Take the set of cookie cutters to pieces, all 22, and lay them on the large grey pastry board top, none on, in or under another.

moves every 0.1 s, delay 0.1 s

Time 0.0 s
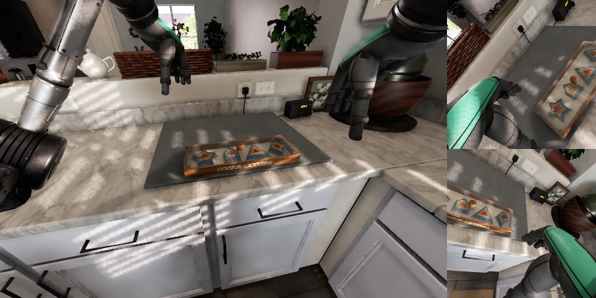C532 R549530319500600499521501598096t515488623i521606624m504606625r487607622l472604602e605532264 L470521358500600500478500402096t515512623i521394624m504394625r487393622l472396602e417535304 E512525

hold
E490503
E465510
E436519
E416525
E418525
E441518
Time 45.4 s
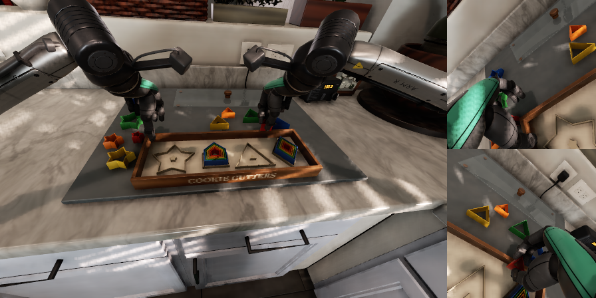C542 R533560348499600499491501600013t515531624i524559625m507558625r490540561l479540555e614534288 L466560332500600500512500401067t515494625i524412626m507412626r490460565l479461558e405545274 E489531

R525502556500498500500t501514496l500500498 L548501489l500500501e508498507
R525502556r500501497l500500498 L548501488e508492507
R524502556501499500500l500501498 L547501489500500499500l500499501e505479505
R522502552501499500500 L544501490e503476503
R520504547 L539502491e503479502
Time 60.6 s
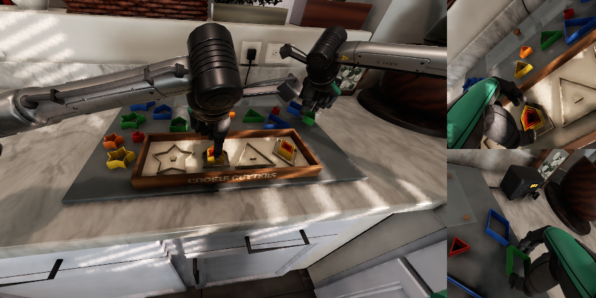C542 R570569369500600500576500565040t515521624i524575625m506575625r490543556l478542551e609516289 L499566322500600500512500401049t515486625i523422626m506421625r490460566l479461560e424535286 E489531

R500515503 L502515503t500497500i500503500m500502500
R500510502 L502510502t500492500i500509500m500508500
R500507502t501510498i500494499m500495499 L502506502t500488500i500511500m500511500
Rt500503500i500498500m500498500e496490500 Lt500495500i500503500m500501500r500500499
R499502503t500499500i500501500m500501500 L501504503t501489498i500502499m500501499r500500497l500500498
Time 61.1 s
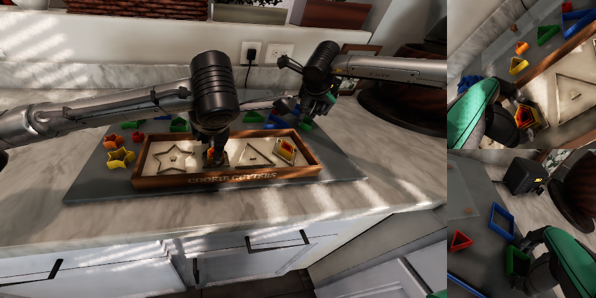C542 R571573369500600500576499565040t515520624i524575625m506575625r490543556l478542551e609518290 L499569323501600500512500401039t515482625i524428626m506428626r490460566l479461560e424537286 E489531

Rt500499500i500502500 L501503503t501484496i499504498m500504498
R500502503t500499500i500502500m500502500 L501500504t501485497r500500497l501500497
R500501503t500498500i500503500m500503500 L502494504t501486497i499509498m500508498r500500497
R501498503t500495500i500504500m500505500r500499501l500499501 L502487503r500500497l501499497
R500490502i500503500m500503500r500500503l500500503 L502483502r500500497
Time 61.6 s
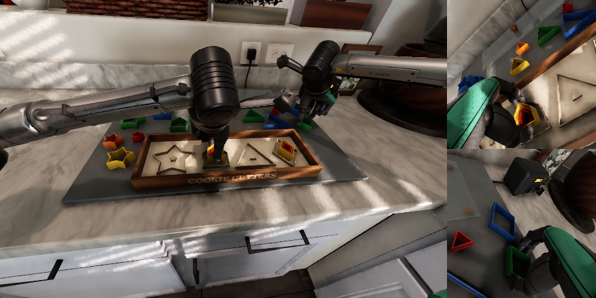C542 R570572368500600500576500565047t515517624i524579625m506579625r490543556l478542551e609517289 L499566323500600500512500401037t515479624i524428625m506427625r490460562l479461556e424536286 E489531

R499482501r500499504l500499504 L501483504i499508499r500500497l500500498
R496477496r500497504l501498506 L497486512r500499497l500500498e479490490
R492477490r500498506 L492490523
R485484481r500500504l500499502 L486495539r500499498l500499498
R480494474t500503500i500497500m500497500r500500504l500499502 L481498551500500500500
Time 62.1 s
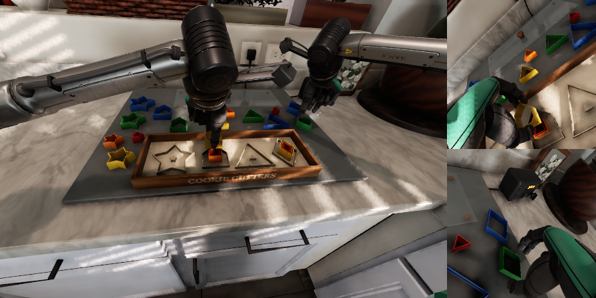C542 R567562364500600501576499565052t515514624i524580625m506581625r490540564l478540558e610514287 L496560331500600500512500401037t515479624i524428625m506427625r490459558l479460553e423533286 E489531

R477500470i500499500m500499500 L479500557
R477502469499500501500t501508500i500497500m500497500r500499500l501500500 L478501558r499499499l500499499e480499491
R477502469t501500500i500499500m500499500r500500501l501500501 L478501558e484498493
R477502469t500505500i500497500m500496500r500501500l501500500 L478501558e488499495
R477502469t500499500i500498500m500498500r500500501l500500501 L481501555r500498499e490499496
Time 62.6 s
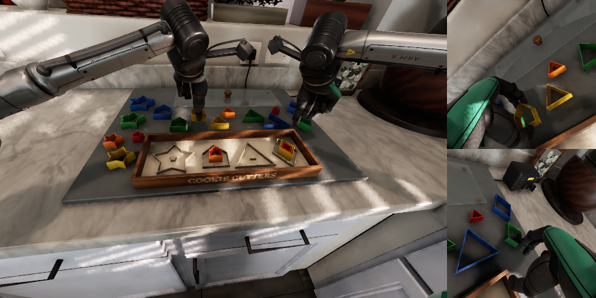C542 R555561347500600501576500565044t515518624i524577625m506577625r490540566l479539559e611513285 L484559358500600499512499401037t515479624i524428625m506427625r490459556l478458551e426532287 E489531

R478503470t500504500e485481505 L483504550
R479503472t500498500 L487513539
R481503475 L492521529
R485507481 L496520517
R491510488
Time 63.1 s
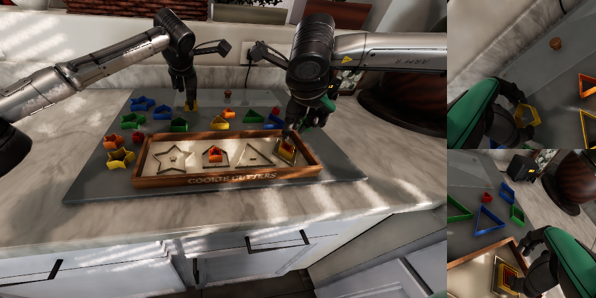C542 R545562333500600501576500565043t515518624i524576625m506576625r490540566l479539560e609510286 L478565374500600500512499401037t515479624i524428625m506427625r490457556l478458551e432534289 E489531

R496509495
hold
hold
hold
hold
R502510503500499500500 L502510505
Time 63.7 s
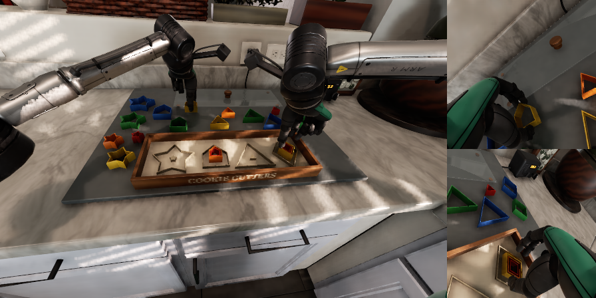C542 R544563331500600500576500565043t515518624i524576625m506576625r490540566l479539560e609510286 L477565374500600500512500401037t515479624i524428625m506427625r490457556l478458551e432534288 E489531

R503517503500498500500 L502518504
R503520503 L501520504
R502516503t500503500i500497500m500497500 L501514505
R501510502t500508500i500492500m500491500 L501510504
R501505502t500506500i500494500m500494500 L502506504t500490499i499506499m500505499
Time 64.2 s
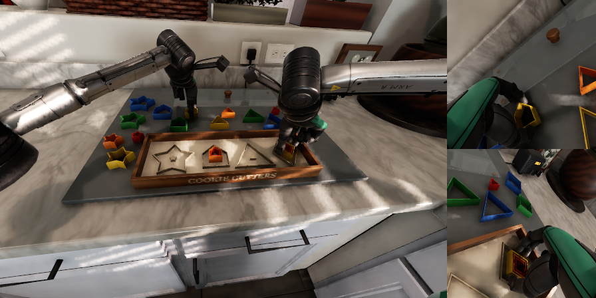C542 R544570331500600500574500567039t515519624i524573625m506573625r490540566l479539560e609512287 L477571374500600500512500401037t515479624i524428625m506427625r490457556l478458551e431537288 E489531

Rt500506499i500498499m500498499r500500499l500500499 Lt500497500i500502500m500502500
Rt500511498i499497499m500497498r500500497l501500498 L502504505t500501500i500499500m500499500
R501502504t501516497i499494499m500495498l501500497 Lt500501500i500498500m500499500
R501498503t501514497m500494498r500500497 Lt500501500i500498500m500498500
R501492503i499493499r500500497l501500497 L501501504t500502500i500497500m500497500
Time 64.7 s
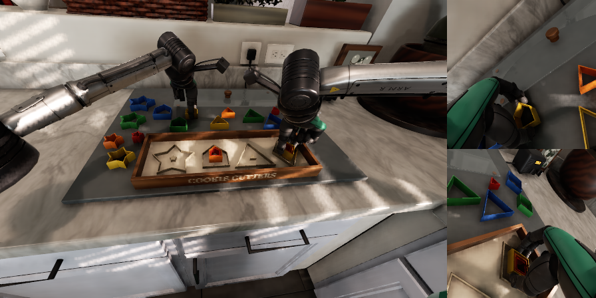C542 R544570331500600500574500567032t515524624i524570625m507570625r490540563l479539557e609512287 L478572374500600500512500401041t515482624i524426626m506426625r490457556l478458551e431538288 E489531

R501487502m499493498r500500497 L501497504t500505500i500495500m500495500r500501501l500501501
R501484502r500500497l500501498 L502489504t500504500r500501502l500501504
R501484502r500500497l500500498 L503482503r500502506l500501503
R506487505 L505476496r500501504l501501505
R512491508r500501498l500501498 L509476487r500503504l501501504
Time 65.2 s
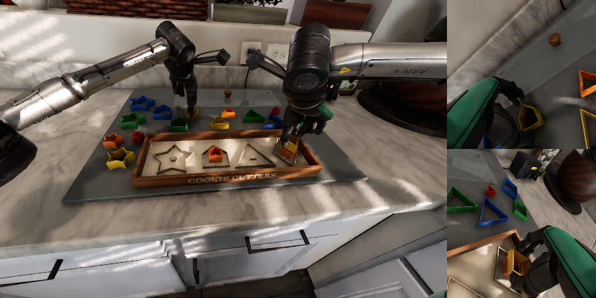C542 R545562331500600500574500567032t515524624i523570625m506570625r491540559l479539553e610511285 L478565373500600500512500401050t515486624i524421626m506421625r490459561l478460555e432535288 E489531

R521495512e499491496 L514483474r500502503l501501504e464491487
R527498515e503494493 L518492464t500496500i499503500m500502500r500500505l500501503
R530499517r499501499l500501499 L520500459t500495500i499505500m500505500
R530501518 L520502458t500495500
R530501519500501500500 L520502458i500502500m500501500
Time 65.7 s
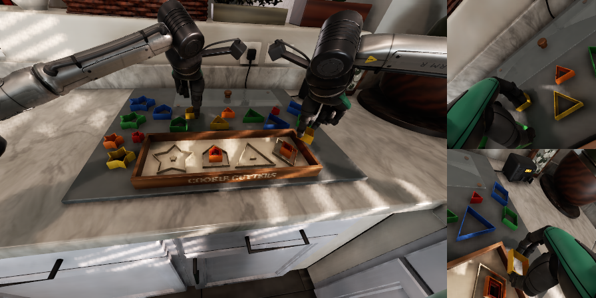C542 R558560338500600500574500567032t515524624i523570625m506570625r490541557l478541552e617514279 L486560354500600501512501401042t515482625i523425626m506425625r490460566l478461560e425533286 E489531

R530502518r500501499l500501499 L521502457t500492498i500504499m500503499r500500498l501499498e473499488
R530502517 L521502457t500499500i500501500m500501500r500501500l501500500e476498489
R529501517 L521502458r500500501e479498490
R527501516 L519502461r500500501l500500501e482499491
R524504514500501500500 L517503466i500499500e483499492
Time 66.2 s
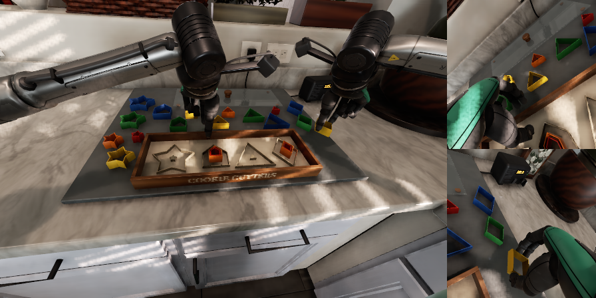C542 R571560345500600500575500566032t515524624i523570625m506570625r490542556l478542551e621519275 L494560333500600501512501401038t515479624i523427625m506426625r490460566l479461559e423533285 E489531

R519514512 L514507474
R512522509 L511510483
R506518506 L506508493
R502509504
L501502502
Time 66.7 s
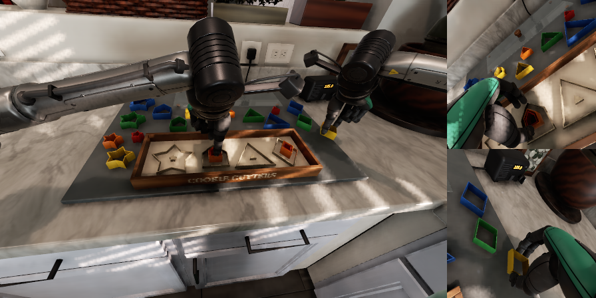C542 R578566348500600500575500566032t515524624i523570625m506570625r490542556l478542551e623522273 L499562322500600501512501401039t515480624i523426625m506426625r490460566l479461560e424533286 E489531

hold
R500503502 L502503503
R500510502t500513497m500494499r500501499 L501510504499503500500
R500518502 L500518505499506500500
R500519503 L500520504499506500500
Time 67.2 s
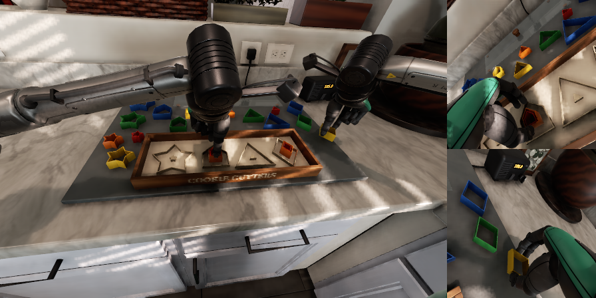C542 R578568348500600500575500566032t515524624i523570625m506570625r490543556l478542551e623523273 L499564323500600500509500400039t515480624i523426625m506426625r490460566l479461560e424534286 E489531

R500514503500500501500 L501515503500503500500t500497500i500503500m500502500
R500509502 L502509502t500491500i500508500m500508500
R500507502t500510498i500494498m500495498 L502505502t500489500i500512500m500511500
R500504502t500503500i500498500m500498500 Lt500496499i500501500m500500499
Rt500499500i500501500m500501500 Lt501493498i500500499m500499499r500500497l500500498
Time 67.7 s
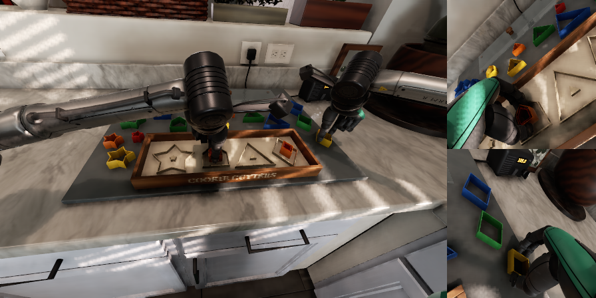C542 R578573348500600500575500566032t514523624i523570625m506570625r490543555l478542551e623524274 L499569323500600500505500400028t515476625i524432626m506432626r490460566l479461560e422537285 E489531

R500502503t500499500i500502500m500502500 L501501503t501487496i499502498m500501498l501500497
Rt500499500i500502500m500502500 L501497504t501488497i499504499m500504499r500500497
R500501503t500498500i500503500m500503500 L501492504t501487497i499507499m500506499r500500497l501499497
R500498502t500496500i500504500m500505500r500499502l500499501 L502487504r500500497
R500490502i500504500m500504500l501497503 L502483504i499508498m500506498r500500497l500500498
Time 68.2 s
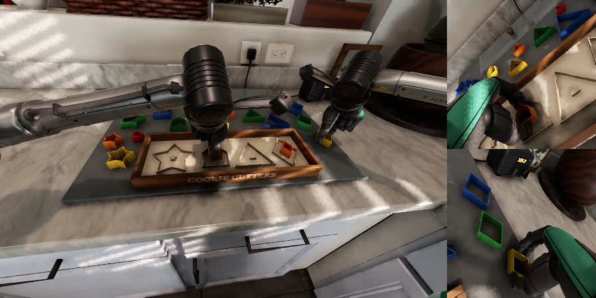C542 R578572348500600500576500566039t514520624i523574625m506574625r490543556l478542551e623524273 L498566323500600500506500400028t515474624i524431625m506431625r490460561l479460555e422536285 E489531

R499482502t501497500r500499505l501498505e496486502 L500483504r500500497l500500498
R494477499r500499504l500499503e493480504 L493486507l500500498
R486476495r500499507l500501504e491480507 L484490514500499500500r500499497l500499498
R476483490l500499504e488481511 L470495523
R468493486t500503500i500498500m500497500r500499505l501499504e485479514 L460498529499498499500
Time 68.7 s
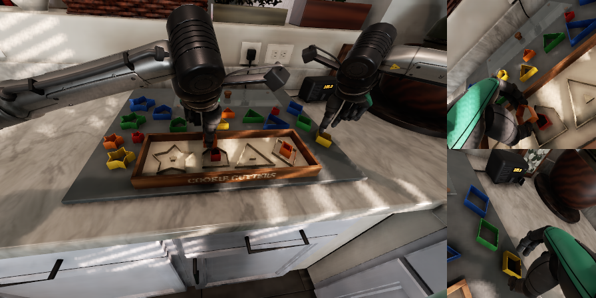C542 R575562346500600501576500566044t515517624i523576625m506576625r490541563l478540556e622521274 L494560326499600500506500400027t515474624i524431625m506432624r490459558l479460553e420533284 E489531

R465499484t500502500i500499500m500499500r500500502e482476516 L455499532499498499500m500505499r499499499l500499499
R464501484t500507499i500497500m500497499r500500499l501500500 L454500532500498500500
R465503484t500503500i500497500m500497500r499500500l500500501 L454502532500498500500
R465503484t500504500i500498500m500497500l500501500 L455502532500498500500r500499499
R467502485t500499500i500499500m500499500r500500501l500500501 L458502531500498500500
